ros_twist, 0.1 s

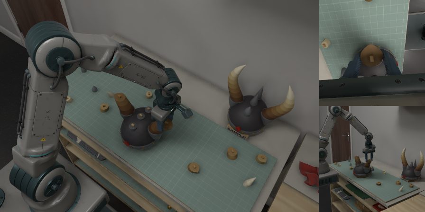R 474 -143 202, 1 0 -100, -100 1 -1, 47. Base. Camera 9 -441 1042, 49 34 -80, 59 -80 2

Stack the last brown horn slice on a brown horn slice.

twist: {linear: {x: 0.008, y: 0.029, z: -0.004}, angular: {x: 0.00, y: 0.00, z: 0.00}}
gripper: {position: 0.036}
cmd_vel: {linear: {x: 0.000, y: 0.000}, angular: {z: 0.00}}
